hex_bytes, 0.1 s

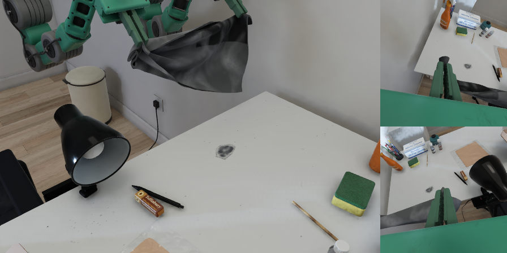R -103 267 683, 46 64 -61, -80 0 -60, 5. L 154 267 904, 54 64 -54, -71 0 -71, 5. Base. Camera 1290, 0 58 81, 100 0 0

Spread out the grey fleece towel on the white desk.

7EB86D7F67EF80A817FFF81287180A7E67FF812EF380280A82C
